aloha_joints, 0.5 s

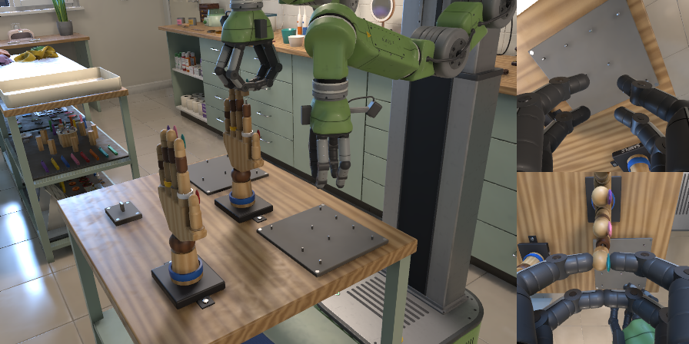R joints -29 26 64 19 126 140 -27, 562 65 1057, 1 1 -100, -100 -2 -1, 11, tips 19 -14 131, 18 12 131, -18 6 127, -18 -5 127. L joints 4 -11 61 60 55 -140 -68, 502 223 919, 0 -1 -100, 49 87 -1, 26, tips 18 21 147, 18 -21 147, -18 -20 146, -18 20 147. Torso joints 764. Base. Camera 1010 800 1269, -48 -78 -40, -84 54 -5
[0.064, -0.191, 1.060, 1.040, 0.954, -2.450, -1.195, 0.20, 0.018, 0.021, 0.147, 0.018, -0.021, 0.147, -0.018, -0.020, 0.146, -0.018, 0.020, 0.147, -0.499, 0.462, 1.125, 0.338, 2.197, 2.450, -0.465, 0.08, 0.019, -0.014, 0.131, 0.018, 0.012, 0.131, -0.018, 0.006, 0.127, -0.018, -0.005, 0.127, 0.764, 0.000, 0.000, 0.000]

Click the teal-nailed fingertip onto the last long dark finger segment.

[0.063, -0.189, 1.059, 1.039, 0.954, -2.449, -1.196, 0.21, 0.018, 0.021, 0.146, 0.018, -0.021, 0.147, -0.018, -0.021, 0.146, -0.018, 0.020, 0.146, -0.504, 0.429, 1.106, 0.381, 2.217, 2.413, -0.435, 0.00, 0.019, 0.000, 0.122, 0.018, -0.009, 0.117, -0.018, -0.008, 0.118, -0.018, 0.008, 0.118, 0.764, 0.000, 0.000, 0.000]
